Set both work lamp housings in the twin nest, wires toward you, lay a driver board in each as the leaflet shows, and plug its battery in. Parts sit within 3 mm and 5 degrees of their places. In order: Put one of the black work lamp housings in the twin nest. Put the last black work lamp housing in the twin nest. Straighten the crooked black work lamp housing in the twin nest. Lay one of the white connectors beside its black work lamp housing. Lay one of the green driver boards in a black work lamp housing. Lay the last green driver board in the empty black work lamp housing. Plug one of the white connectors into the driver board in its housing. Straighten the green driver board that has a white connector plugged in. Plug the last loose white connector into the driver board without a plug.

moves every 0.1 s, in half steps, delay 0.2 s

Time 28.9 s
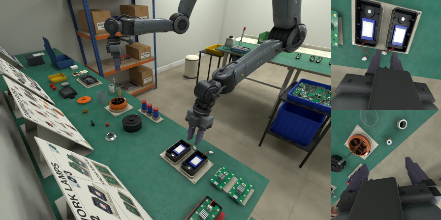C536 R431595484499600500479500598094e516543514 L530631375483597484429499570028e611539417

hold
L504496506506490496503
L508494512514476489500
L511508516519468485500
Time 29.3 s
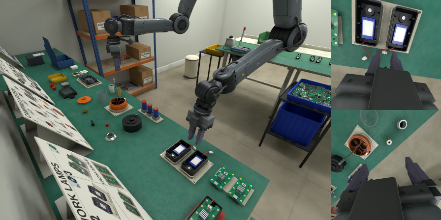C536 R431595484499600500479500598094e516543514 L531631375484598485427499568028e610539418

L513526518521468483500
L511536514516478487496
L506540508508490496500
L502532502
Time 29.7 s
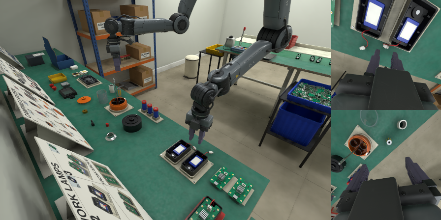C536 R431595484498600500479500598094e516543514 L533635379497600497414499551031e600542423

L500520500500500500506
L500518498
L500522500
L500516500
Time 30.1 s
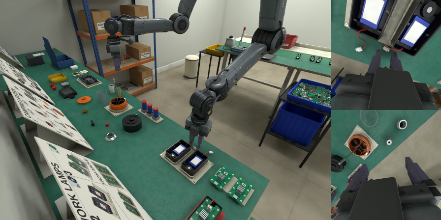C536 R431595484498600500479500598094e516543514 L533641379497600498413498550027e598543423

L500508498500500500495
hold
L500502500500500500495
hold
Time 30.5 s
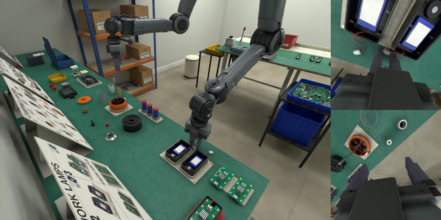C536 R431595484499600500479500598094e516543514 L533644379497600498413498550022e597544422

L500500502500500500495
hold
L500500500500500500497
hold
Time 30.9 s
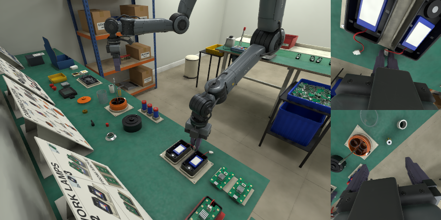C536 R431595484499600500479500598094e516543514 L533644379497600498413498550012e597544422

L500500500500500500497
hold
hold
L504496504500506500500
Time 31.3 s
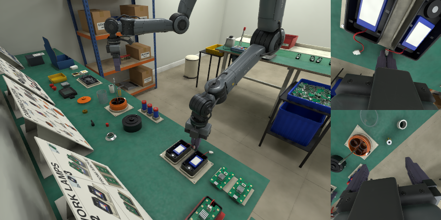C536 R431595484499600500479500598094e516543514 L533644379497600498413498550006e597544422

L506492510500516500500
L507492514500534500500
L503494514500552500500
L504494512500560500500
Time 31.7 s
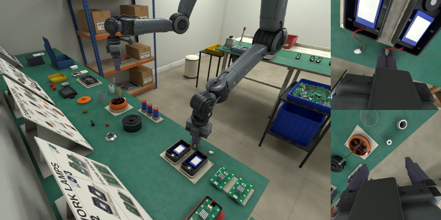C536 R431595484499600500479500598094e516543514 L534642381497600498421498561006e600543421

L505496514500562500500
L503500516500562500500
L501502516500562500500
L503504514500560500500
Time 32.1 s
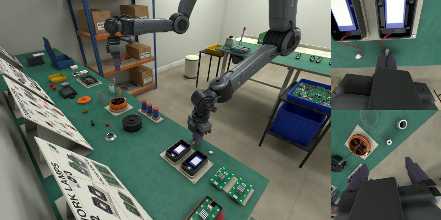C536 R431595484499600500479500598094e516543514 L535642384497600499458499591006e607542412

L502506512502554500500
L502506508502536500500
L500504504500518500500
L500504502500508500500
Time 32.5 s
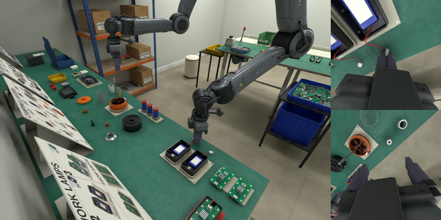C536 R431595484499600500479500598094e516543514 L535643386497600501496499600006e609541403

hold
L500500500
hold
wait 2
L500500500500500500520
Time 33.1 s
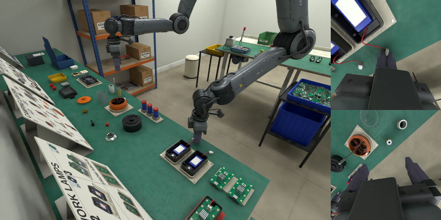C536 R431595484499600500479500598094e516543514 L535643386497600501500499600006e609541402

hold
hold
hold
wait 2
L500496500
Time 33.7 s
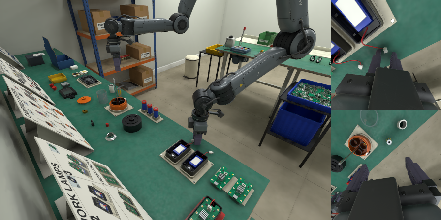C536 R431595484499600500479500598094e516543514 L535643386497600501500499600026e609541402

L498490500
L496482502500492502500
L492476502498480506500
L488474500496464510500
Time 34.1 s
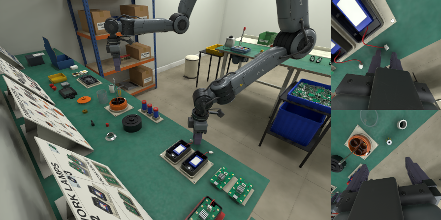C536 R431595484499600500479500598094e516543514 L535642386497600501499499600026e610541403

L482474497497446514500
L480476497497442514500
L484482499496452512500
L490488498496470508500
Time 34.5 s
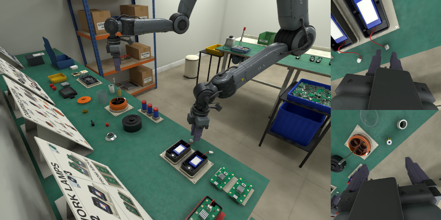C536 R431595484499600500479500598094e516543514 L532636386488599497467499594026e612539411

hold
hold
L500500500500500500500
hold
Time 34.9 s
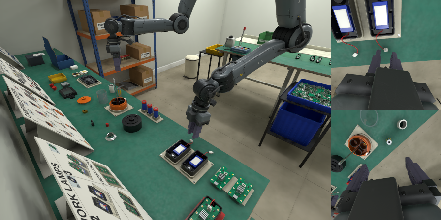C536 R431595484499600500479500598094e516543514 L530634386485599492450499586026e613538414

Le505500482
Le512498448
Le515496425
Le509494420
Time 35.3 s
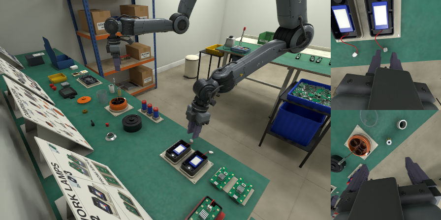C536 R431595484499600500479500598094e516543514 L530634386485599492450499586026e614538408

Le503492420
Le497490420
Le493490422
Le487488422
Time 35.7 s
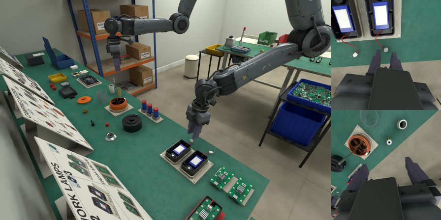C536 R431595484499600500479500598094e516543514 L530634386485598492450499586026e615536390

Le481486423
Le475486425
Le469484427
Le465482429
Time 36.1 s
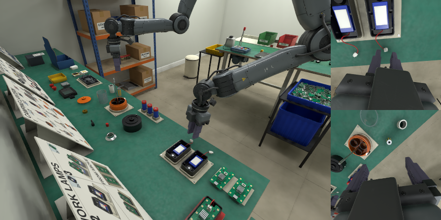C536 R431595484498600500479500598094e516543514 L530634386485598492450499586026e611533372

L502502500502488498500e477492461
L502502500504470496500
L504500504508448496500
L506500502510428494500
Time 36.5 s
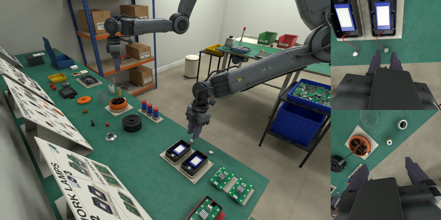C536 R431595484498600500479500598094e516543514 L530634386487599492440499580026e606532365

L506500500510418492500
L504500502510416494500
L504500504512416496500e502522606
L504500502512416498500
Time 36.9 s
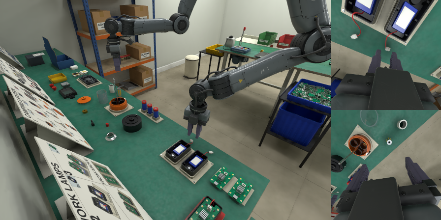C536 R431595484498600500479500598094e516543514 L531634387496600495405498532026e610539387

L500500502512414500500
L500500502512416502500
L500500502512416506500e483500585
L500500500510416508500
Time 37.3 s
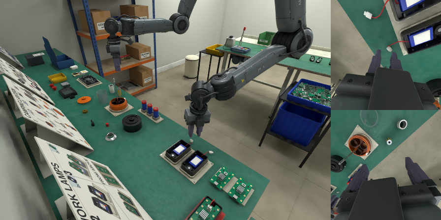C536 R431595484499600500479500598094e516543514 L532634388497600503406499466026e607541411

L500500498508416508500e492492558
L498500502506416510500e509488530
L500500496504416510500e524486511
L500500494504414512500e532484503
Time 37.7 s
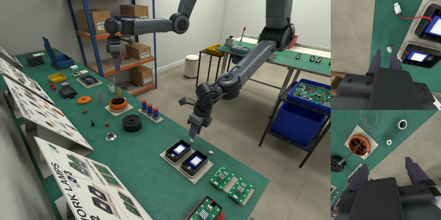C536 R431595484498600500479500598094e516543514 L531634388487599506446498416026e606540424

L500498494502426512500e532484499
L500498498502446510500e522486505
L500500500500466506500e512490506
L500500500
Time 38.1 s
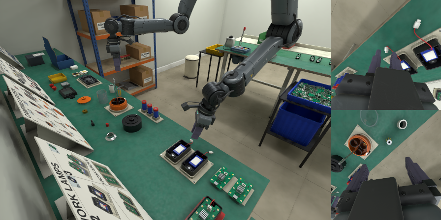C536 R431595484499600500479500598094e516543514 L531633387478598499499499400026e612536425

L500500498500498500500
L500500500
hold
hold
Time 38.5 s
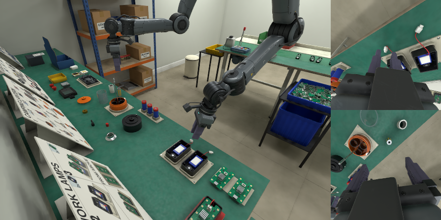C536 R431595484499600500479500598094e516543514 L531633386477597498505499400026e612536425

L498502500499500518500e520492491
L496504498497502540500
L498508500498502556500
L492508502498502568500e508492504
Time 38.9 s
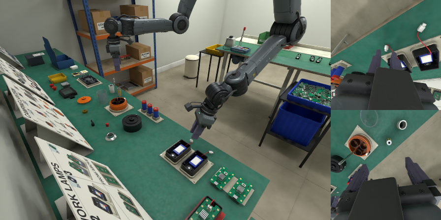C536 R431595484499600500479500598094e516543514 L531634386464593497505499400026e616534424

L492508502497502572500e488508498
L496510500497502570500e477524469
L498516500498500550500
L502520494499500524500
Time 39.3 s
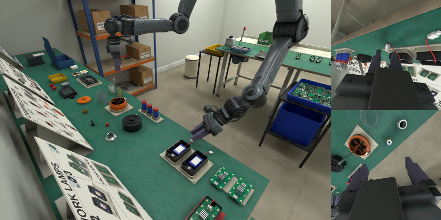C536 R431595484499600500479500598094e516543514 L530637387422562497504499400026e614536422

L500520498500500508500
L500514500500500502480
L500508502
hold
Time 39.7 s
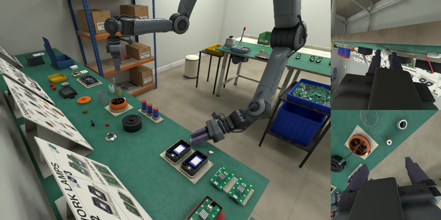C536 R431595484498600500479500598094e516543514 L530641387415553496504499400026e611539416

hold
hold
L500500500
hold
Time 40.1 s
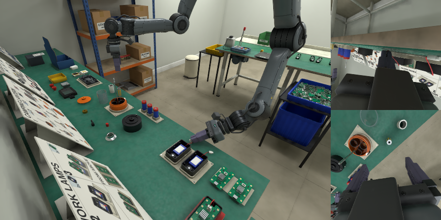C536 R431595484499600500479500598094e516543514 L530641387415553496504499400002e611539416

L498498500500510500500
L498492498500524500500
L498486496500542500500
L498482500500560500500
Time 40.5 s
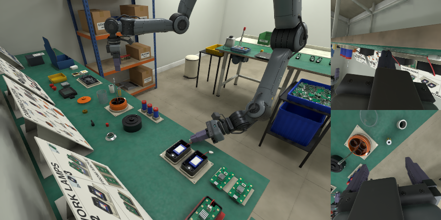C536 R431595484499600500479500598094e516543514 L530640387415553503495499400002e611539411

L498476502500570500500
L500474502502574500500
L502476504502576500500
L502474502500574500500
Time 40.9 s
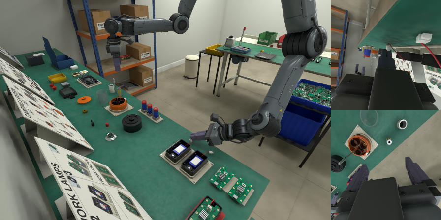C536 R431595484499600500479500598094e516543514 L530635387427553544448499415002e608539385

L504474500498574498500
L504474502498574498500e398478400
L506478502490568498500e421472421
L508484504476564497500e462472445
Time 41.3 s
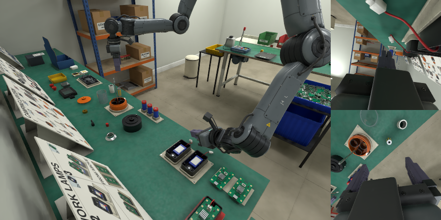C536 R431595484498600500479500598094e516543514 L530630387462554575410499455002e590536361

L509488516466562497500e484472455
L503488518458560500500e489474464
L499490518456556502500
L499492520456554504500
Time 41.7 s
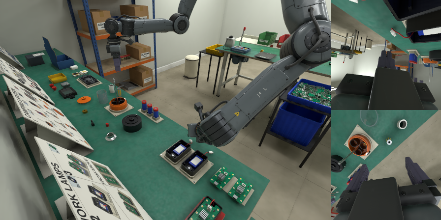C536 R431595484498600500479500598094e516543514 L531627389498573568400495503002e584530350

L503500516452550510500
L506510510449540518500e518500501
L508518506447534528500e540498507
L508524502445532534500e548492504
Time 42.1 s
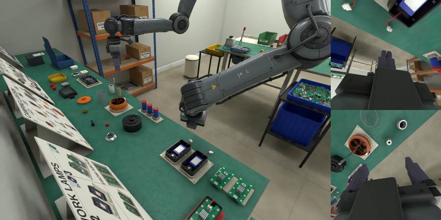C536 R431595484498600500479500598094e516543514 L532627392511593535409496540002e584529349

L506522498451526532500e540488501
L506516498461520525500e526488495
L504514498467516521500e508490490
L502514498469514521500
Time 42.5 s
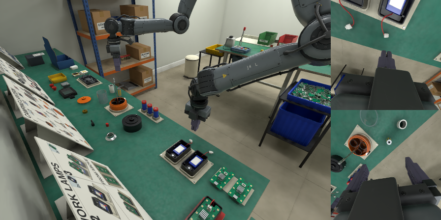C536 R431595484499600500479500598094e516543514 L533631393492600499421494560002e592527349

L500512496469512523500
L500512494471508523500
L500512490471506523500
L498510488471506523500
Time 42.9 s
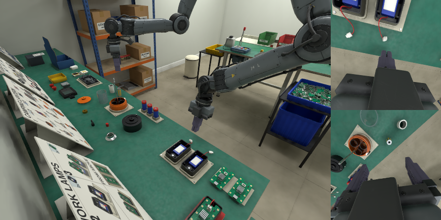C536 R431595484499600500479500598094e516543514 L534634394476595478427497568002e587527348

L493510486469504527500
L491512482467502531500
L489510484467502533500
L487508484467500533500
